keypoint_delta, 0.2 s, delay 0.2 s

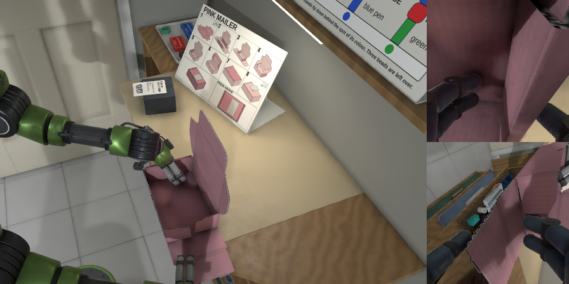R -58 943 487, -2 50 87, -1 -87 50, 56, tips 0 -37 145, 12 36 147, -12 36 147. L -98 938 814, 42 90 9, -33 6 94, 40, tips 0 29 146, 12 -27 147, -12 -28 147. Base. Camera 961, 1 70 71, 100 -1 0

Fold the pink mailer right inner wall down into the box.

R502500501501496502501504498t500499500i500500500m500500500 L500507499497500508501501498t500501500i500489502m500500500 B500500500
